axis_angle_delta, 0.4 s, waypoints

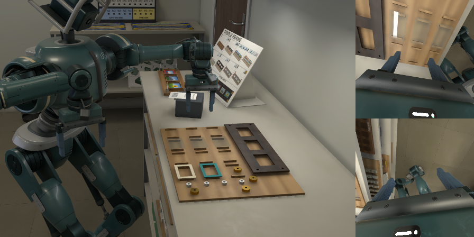R 320 -273 939, 0 0 -100, -44 -90 0, 110. L 445 205 931, -1 0 -100, -78 -63 0, 72. Base. Camera 1120 -1107 1513, -46 80 -39, 86 51 3

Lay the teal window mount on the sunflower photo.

right position: 0.0 0.0 0.0; rotation: 0.77 -0.64 -0.01 0.1
left position: 9.2 -12.2 0.0; rotation: 0.09 -0.71 0.70 0.8
base: 0.0 0.0 0.0
